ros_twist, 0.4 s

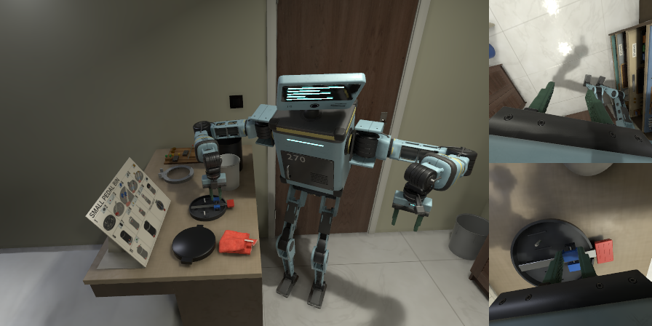R 394 -349 940, 0 1 -100, -58 82 0, 28. L 340 449 1042, 0 -1 -100, -1 -100 1, 60. Base. Camera 1295 359 1773, -75 -44 -50, -49 87 -5

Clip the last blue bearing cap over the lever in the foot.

right_twist: {linear: {x: -0.004, y: -0.002, z: -0.021}, angular: {x: -0.01, y: -0.02, z: 0.00}}
right_gripper: {position: 0.000}
left_twist: {linear: {x: 0.000, y: 0.000, z: 0.000}, angular: {x: 0.00, y: 0.00, z: 0.00}}
left_gripper: {position: 0.060}
cmd_vel: {linear: {x: 0.000, y: 0.000}, angular: {z: 0.000}}
